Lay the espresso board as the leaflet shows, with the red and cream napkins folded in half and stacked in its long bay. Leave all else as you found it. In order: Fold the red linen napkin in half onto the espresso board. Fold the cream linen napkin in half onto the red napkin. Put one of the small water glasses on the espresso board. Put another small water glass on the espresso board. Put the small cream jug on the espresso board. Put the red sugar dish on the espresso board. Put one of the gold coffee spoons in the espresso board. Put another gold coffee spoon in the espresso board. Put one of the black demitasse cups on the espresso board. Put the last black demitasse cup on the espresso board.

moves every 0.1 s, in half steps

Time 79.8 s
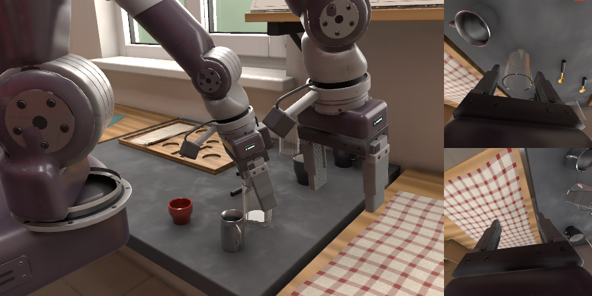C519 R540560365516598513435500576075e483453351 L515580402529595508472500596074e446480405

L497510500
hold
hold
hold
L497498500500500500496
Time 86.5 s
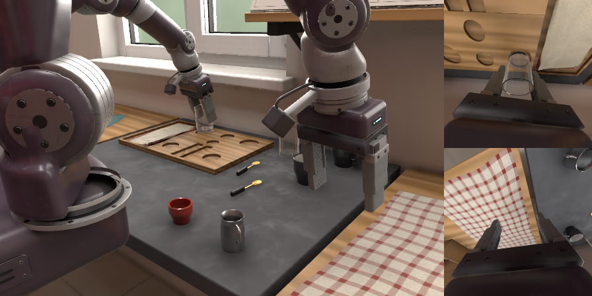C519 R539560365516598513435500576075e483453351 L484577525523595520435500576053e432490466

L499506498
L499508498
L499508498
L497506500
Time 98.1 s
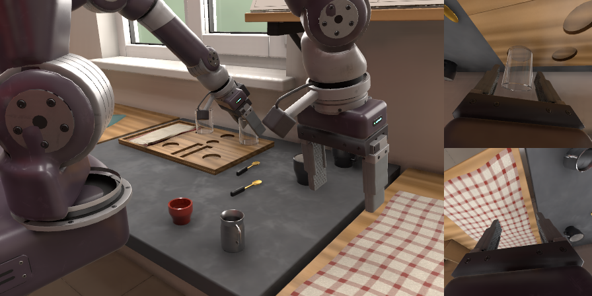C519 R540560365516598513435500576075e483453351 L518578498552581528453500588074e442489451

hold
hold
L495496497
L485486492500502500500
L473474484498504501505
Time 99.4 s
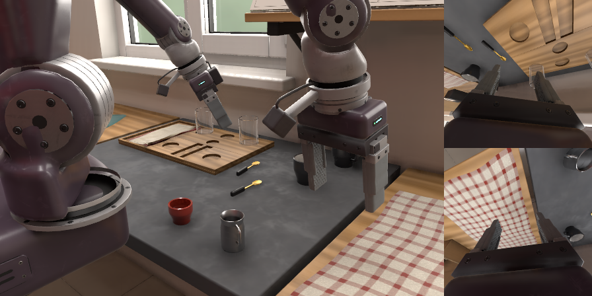C519 R540560365516598513435500576075e483453351 L498565473544590507487498599072e427471439

L488492410499528511500
L493492406498528510496
L498492406497528508500
L498496406497528505500
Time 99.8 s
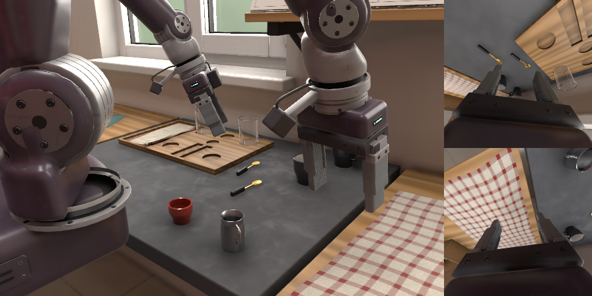C519 R540560365516598513435500576075e483453351 L497564453539592498507499600068e426467432

L495498406497528503500
L493498403496526501496
L489500401497524500500
L484502402496524498500
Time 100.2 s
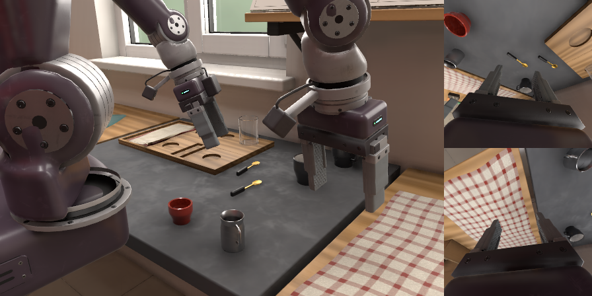C519 R540560365516598513435500576075e483453351 L496564435537593491523500597064e424465424

L483502404496522495500
L483504407495522494500
L487506408495522494500
L491508407496522493503
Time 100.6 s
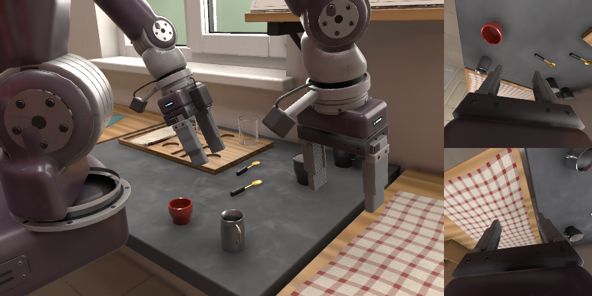C519 R540560365516598513435500576075e483453351 L493565413539591482540501591066e421465418

L497508405496520493500
L501508404495520491496e506506474
L512514407495518491500e516512473
L523522414495516491496
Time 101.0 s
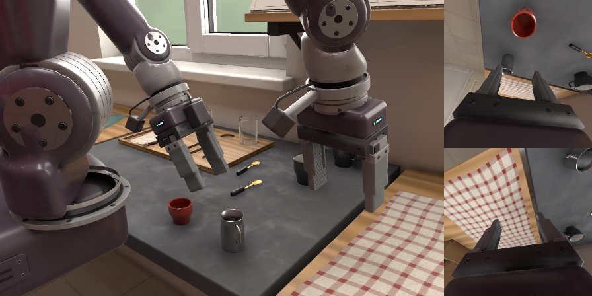C519 R539560364516598513435500576075e484453351 L495569393541588475552500585059e422467412

L534536426493512492500
L540546442493508492500
L534550457495506494500
L526544469495504494500
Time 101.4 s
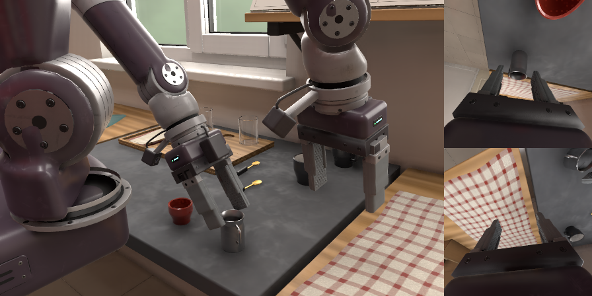C519 R540560364516598513435500576075e483453351 L501577382542586470557500582059e429478407

L519532479
L511522485499500496500
L505510493
hold
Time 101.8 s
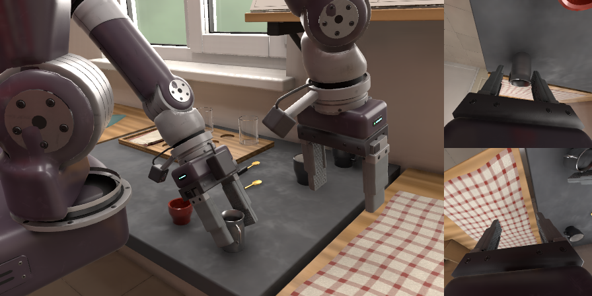C519 R540560364516598513435500576075e483453351 L505583379544584469557500582059e432484405

hold
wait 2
L500498500
hold
L500500500
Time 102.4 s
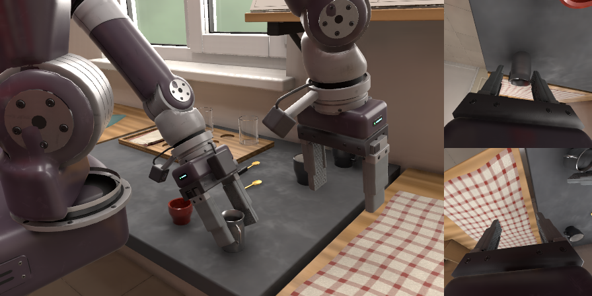C519 R540560364516598513435500576075e483453351 L505583379544584469557500582059e432484405

hold
hold
hold
L497500503
L497500505500500500496
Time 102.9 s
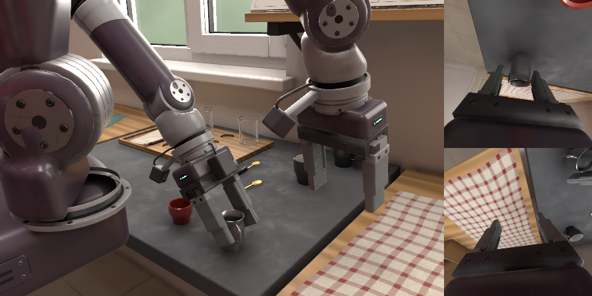C519 R540560364516598513435500576075e483453351 L505583379544584469557500582059e432485405

L497500505
L497500503500500500496
L498498501500500500496
L497498500500500500496
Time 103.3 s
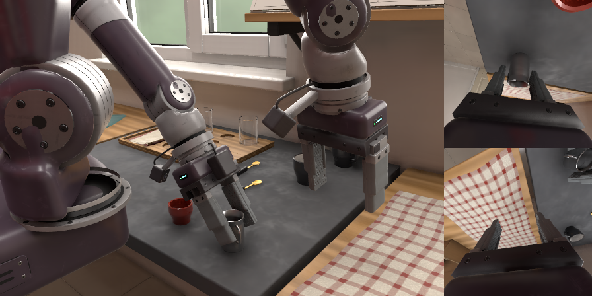C519 R540560365516598513435500576075e483453351 L505583380544584469557500582049e432485406

L497498500499500498496
L497498500499500498496
L498498501500500500496
L500498500500500500496
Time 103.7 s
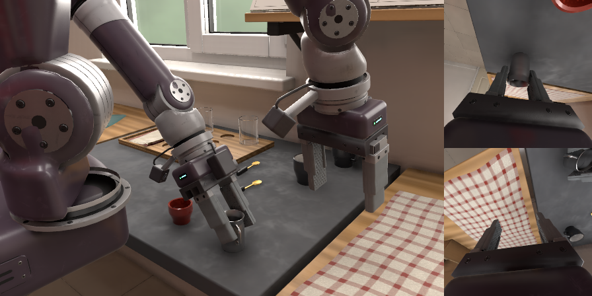C519 R540560365516598513435500576075e483453351 L505583379545584469557500582043e431485406

L500500500500500500496
L497500500500500500496
L497498500500500500496
hold
L498498501500500500496
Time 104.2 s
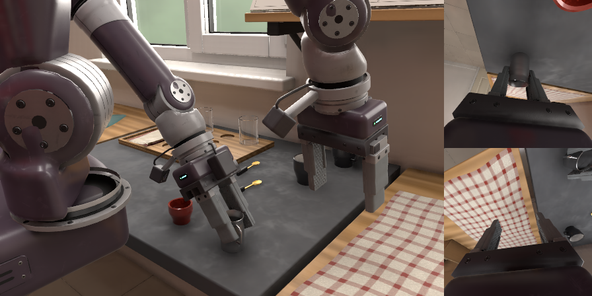C519 R540560365516598513435500576075e483453351 L505583379544584469557500582038e431485406

hold
hold
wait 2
L497482503
L497464508
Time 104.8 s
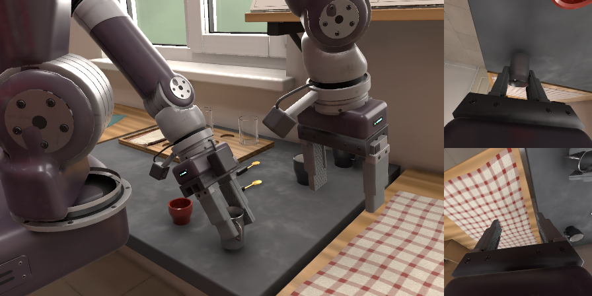C519 R540560365516598513435500576075e483453351 L505581380545584469557500582038e431484406

L498448528500498500500
L496442551500496500500
L493454572500492500500
L490470586500490500500
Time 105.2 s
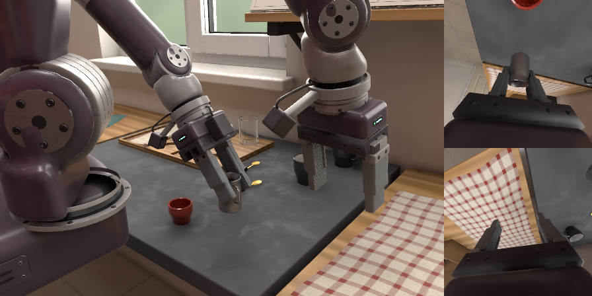C519 R540560365516598513435500576075e483453351 L504571389546584470555500584038e427476411

L485482592500488500500
L485486595501486502500
L482494595501486502500
L482498595503486500500
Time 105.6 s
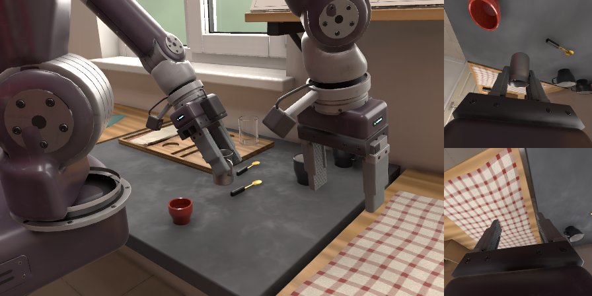C519 R540560365516598513435500576075e483453351 L502568409548584474547501588038e422474418

L480502594502486499500e492498531
Re503500500 L479502592500488500500e500492534
L476504592501488502500e499496533
L476504592501486502500e492502531
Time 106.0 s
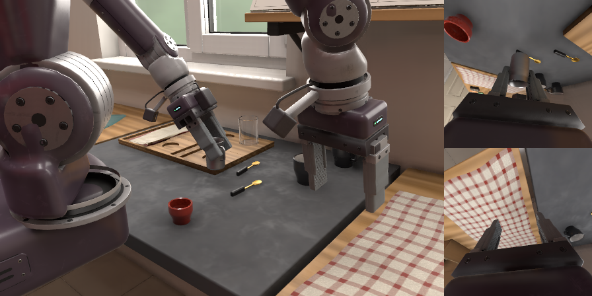C519 R540560365516598513435500576075e483453351 L498569429550584478539501592038e421473425

L474504592503486500500e492504531
L471504589502488499500e491504532
L474502589500488500500e495504534
L477502589501486502500e498508534
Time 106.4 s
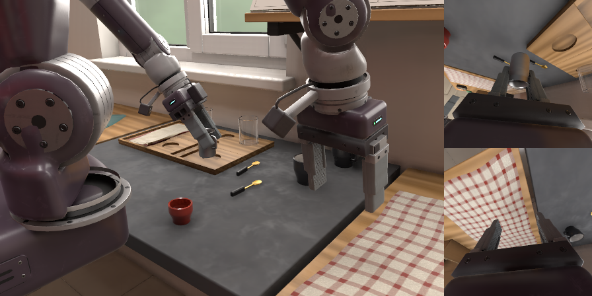C519 R540560365516598513435500576075e483453351 L492570451552584483529501596038e419474432

L481504591501486502500e500508537
L485502592500486500500e503512540
L490502596502486499500e507514544
L496504596503486500500
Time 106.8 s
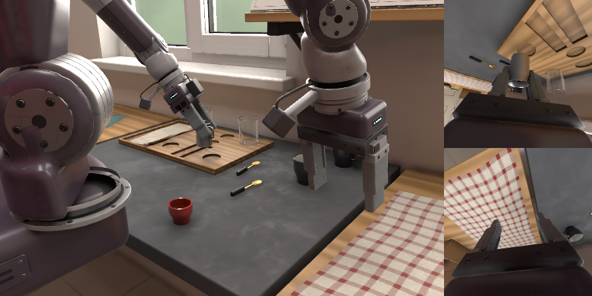C519 R540560365516598513435500576075e483453351 L490570468554584488521501598038e420476441

L502506594503484500500
L506506593500484500500
L510508591502484499500
L518512591502486499500
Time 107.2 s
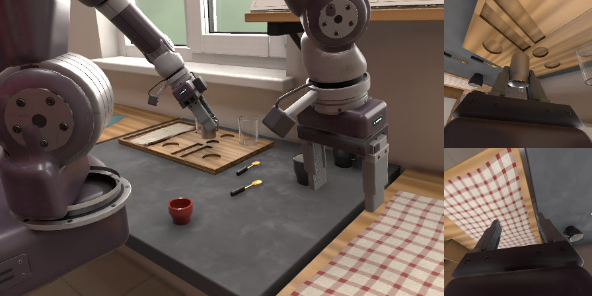C519 R540560365516598513435500576075e483453351 L492573490554584495509501600038e423482451

L528514584502490499500
L537514579502492499500
L540516568
L537516555
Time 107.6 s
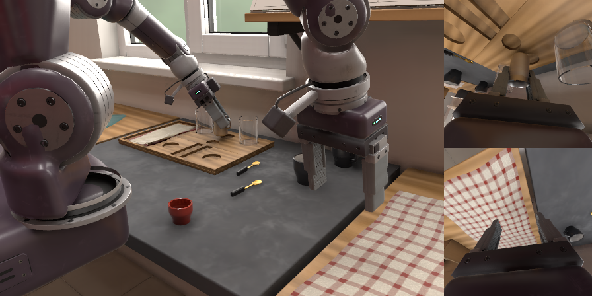C519 R540560365516598513435500576075e483453351 L500576506554584496505501600038e429492461

L528512539
L518506524
L508502512
hold
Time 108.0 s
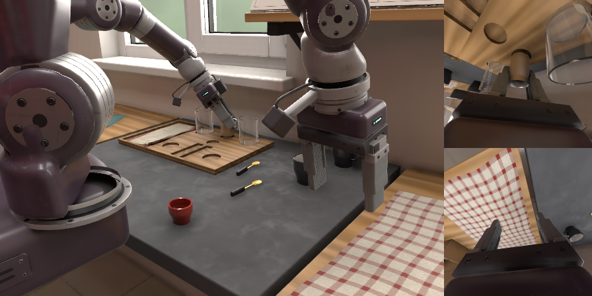C519 R539560365516598513435500576075e483453351 L504578511555584497505500600038e432498465

L500498500
hold
hold
L498500501
L498502501
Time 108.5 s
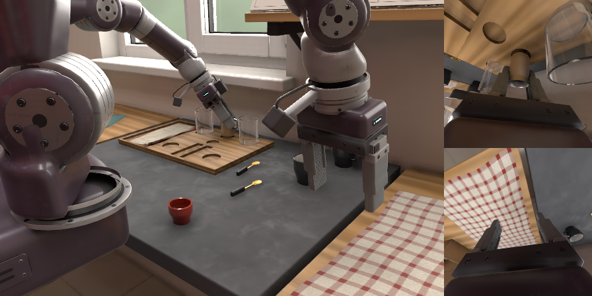C519 R540560365516598513435500576075e483453351 L504578511555584497505500600038e432498465

L498502501
L498502501
L498502501
L500504500
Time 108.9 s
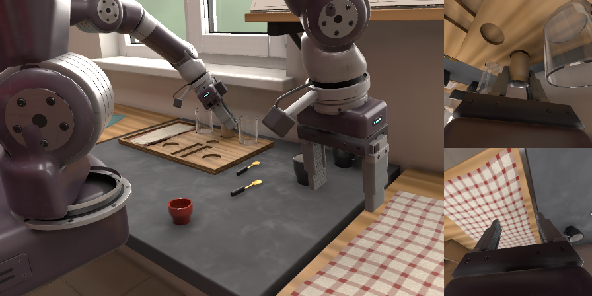C519 R540560365516598513435500576075e483453351 L504579512555584497505500600038e433499466

L500506500
L497508500
L497498500
hold
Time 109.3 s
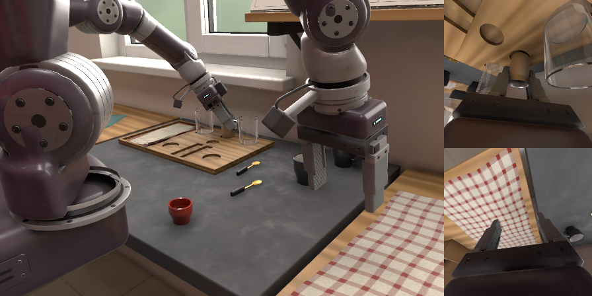C519 R540560365516598513435500576075e483453351 L504579512555583497505500600038e433500466

hold
hold
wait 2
L499498498
L497498497
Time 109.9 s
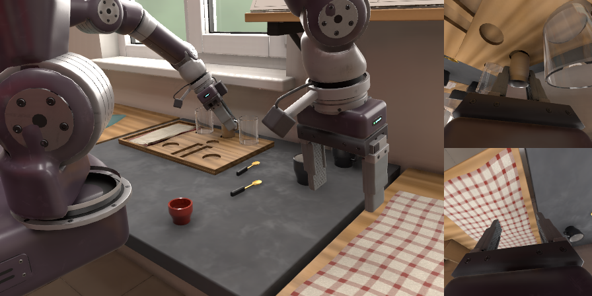C519 R540560365516598513435500576075e483453351 L504579512555584497505500600038e433499466

L498498494
hold
L497498497
L497502497
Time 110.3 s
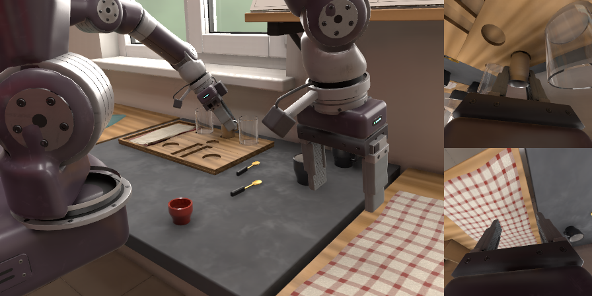C519 R540560365516598513435500576075e483453351 L504580511555584497505500600038e433499466

L499504498
L499504498
L499504498
L499504498
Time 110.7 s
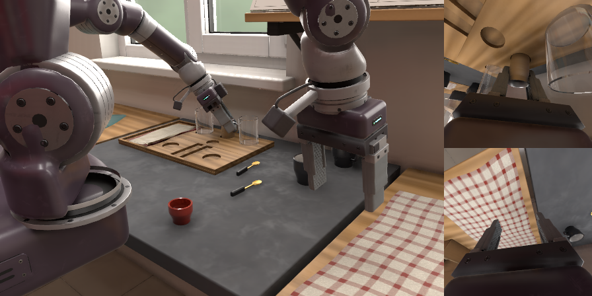C519 R539560365516598513435500576075e483453351 L504581511555584497505500600038e433500466

L499504498
L499504498
L499498498
hold
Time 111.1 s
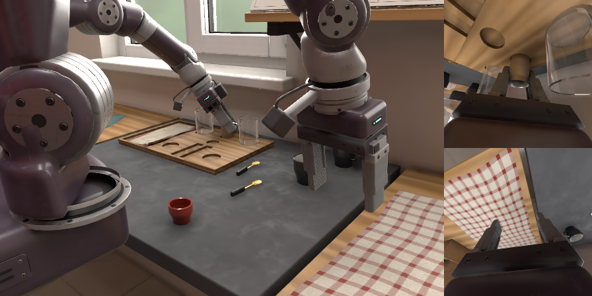C519 R539560365516598513435500576075e483453351 L504581511555584497505500600038e433500466

hold
hold
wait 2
L499498498500500500514
L499498498500500500510
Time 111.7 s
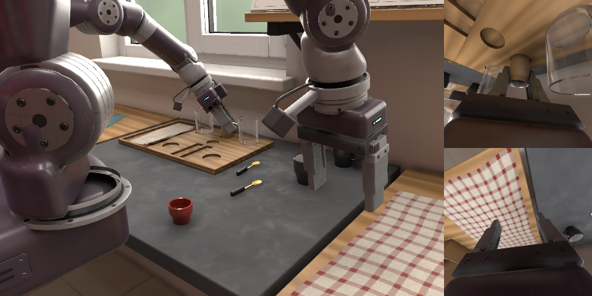C519 R540560365516598513435500576075e483453351 L504581511555584497505500600046e433500466

hold
hold
L497498500500500500509
hold
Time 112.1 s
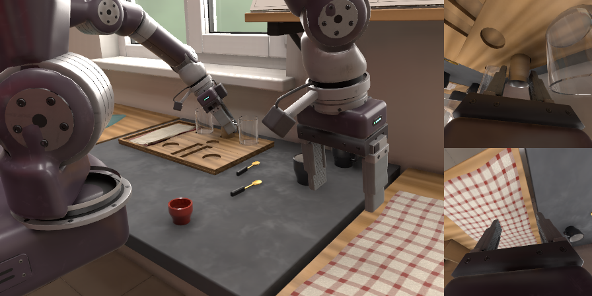C519 R540560365516598513435500576075e483453351 L504581511555584497505500600052e433500466

hold
hold
L497494500
L490480501
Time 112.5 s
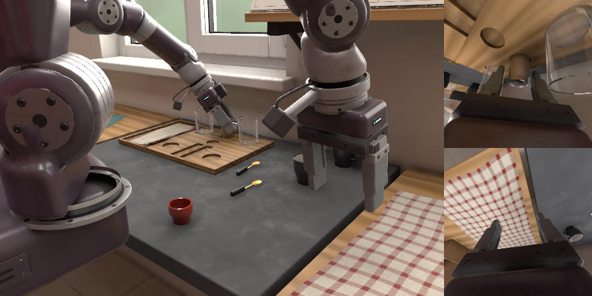C519 R540560365516598513435500576075e483453351 L504580511555584497505500600056e433500466

L479464500
L462446496500500503504
L449438486500498506503
L443448462501498510500
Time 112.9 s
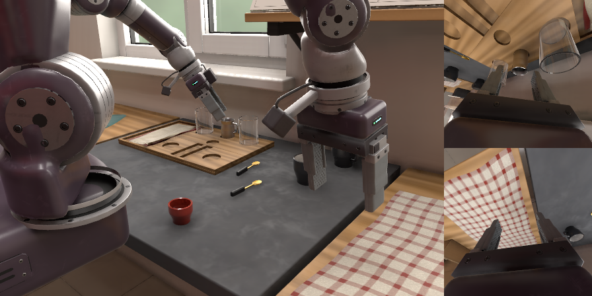C519 R539560365516598513435500576075e483453351 L495569509553585498503500600059e428490463

L444466438500496516500
L449480423500494518500
L457488413500494518500
L461494409497496518505
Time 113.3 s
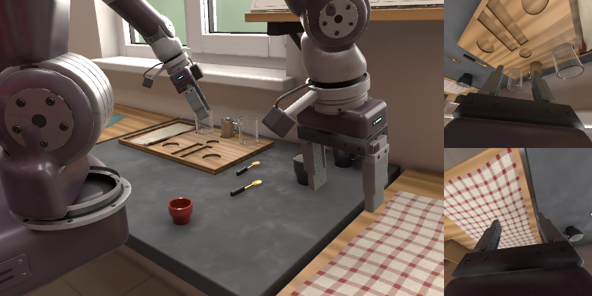C519 R540560365516598513435500576075e483453351 L485566492542591501499499600059e422476451

L466496408497496518503
L470498407499496517500
L474500406497496515500
L480502406497498515500
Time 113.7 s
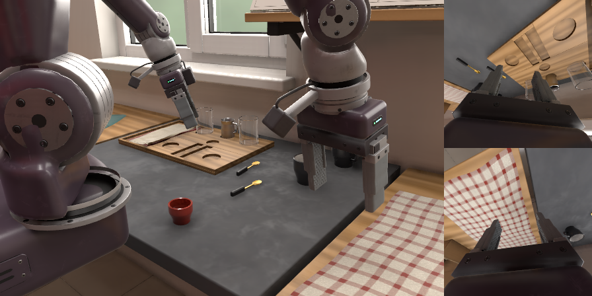C519 R540560365516598513435500576075e483453351 L479565473532595502496500600062e419468439

L487506405499498514500
L494508405498498513500
L500508405498498513503
L503508405498498510500
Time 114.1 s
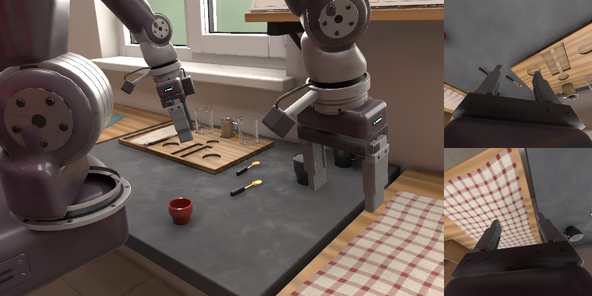C519 R540560365516598513435500576075e483453351 L478567453523597502494499600065e419464430

L504510404498498510500
L504514404498498510500
L504516404497500508500
L501514404497500508500
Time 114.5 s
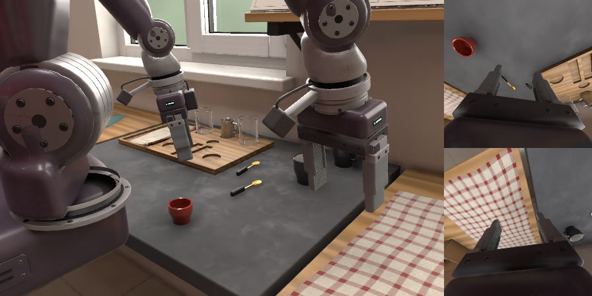C519 R540560365516598513435500576075e483453351 L479570435517598502492499600065e422464422

L498514403498498507500
L498514403497498505500
L498518403497498505500
L497526408497498505500
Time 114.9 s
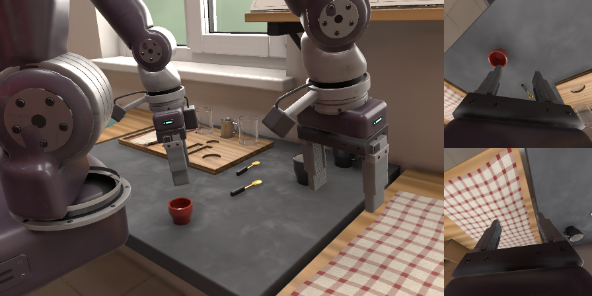C519 R540560365516598513435500576075e483453351 L479573415512599502491499600065e425465413

L496536419498498504500
L498550449
L499556477497500500503
L499546493
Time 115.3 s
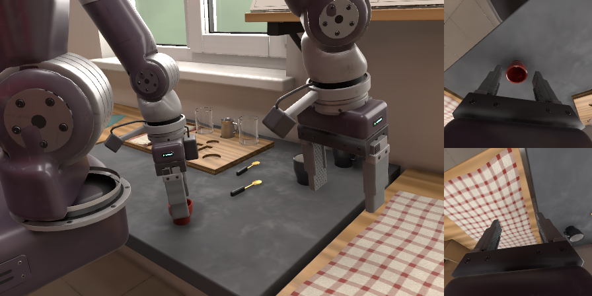C519 R540560364516598513435500576075e483453351 L479583403510599502489499599065e432471407

L499530496
L500514497499502498496
hold
hold
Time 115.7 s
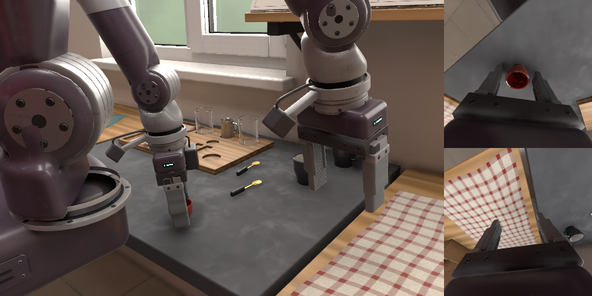C519 R540560364516598513435500576075e483453351 L479587403510599501490500600064e434473407

hold
hold
L500498500500500500497
hold
L500498500500500500497
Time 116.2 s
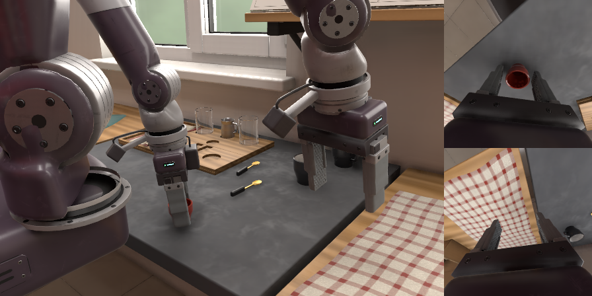C519 R540560364516598513435500576075e483453351 L480587403510599501490500600058e434473407

hold
L497500500500500500497
hold
L497498500500500500497
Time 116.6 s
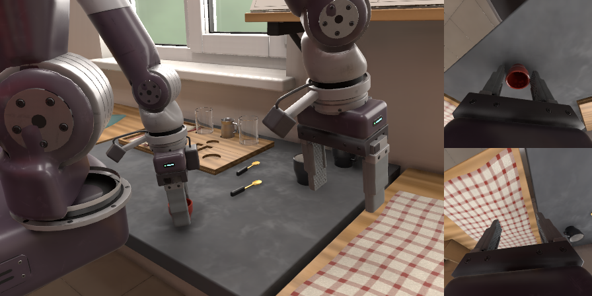C519 R540560365516598513435500576075e483453351 L480588402510599501490500600055e434473407

hold
L498498501500500500497
hold
L498500501500500500497
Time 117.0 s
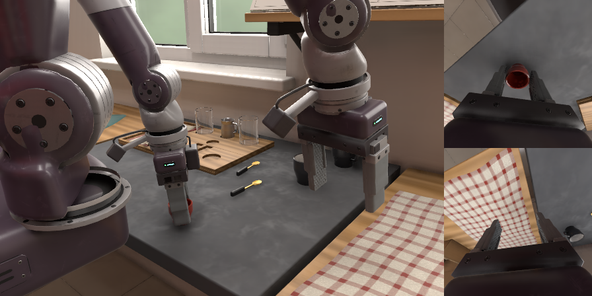C519 R540560365516598513435500576075e483453351 L480587403510600501490500600046e434473407

hold
L497498500500500500497
L497498500
L498498501499500498497
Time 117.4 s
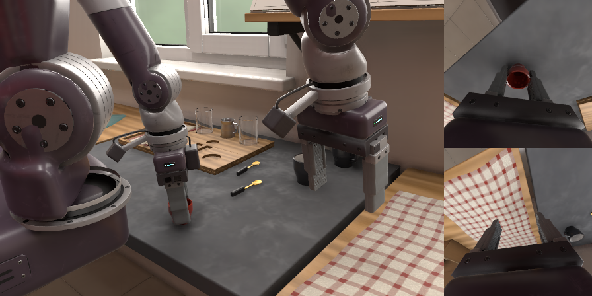C519 R540560364516598513435500576075e483453351 L480587403510600501490500600043e434473407

hold
L498490501502498499497
L497474503
L497460518500498500500
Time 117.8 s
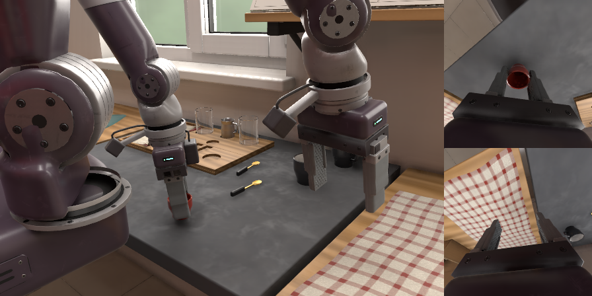C519 R540560364516598513435500576075e483453351 L479584403510599502489500599043e433472407

L497454545500494500500
L496460569500488500500
L498472584500484500500
L500484592500482500500
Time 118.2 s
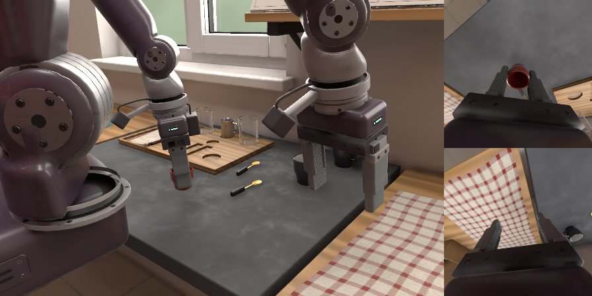C519 R540560365516598513435500576075e483453351 L480577418511599501480501598043e428467414

L500490595500480500500
L500494595503480500500
L500496595503480500500
L500498595503478500500
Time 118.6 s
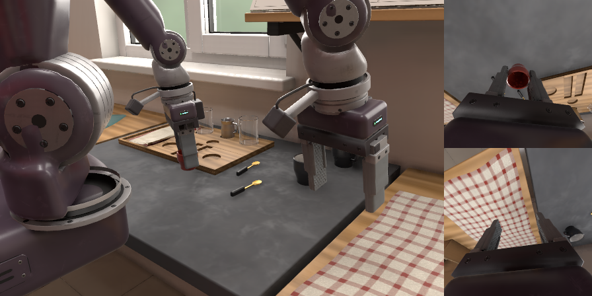C519 R540560365516598513435500576075e483453351 L480576439510599503466501594043e429467423

L503500595502478499500
L506500595502480499500
L509500596501478502500
L510502594503478500500
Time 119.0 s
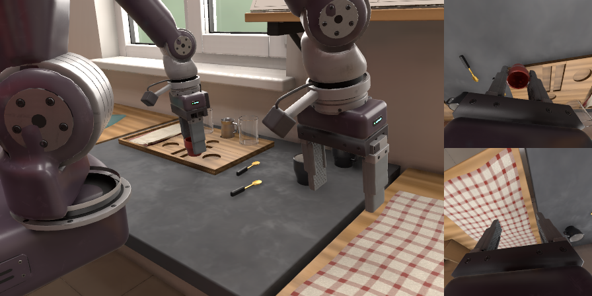C519 R540560365516598513435500576075e483453351 L482576459509599504452501587043e431470433

L510502594503478500500
L510504594502480499500
L510506594502480499500
L513510595502482499500
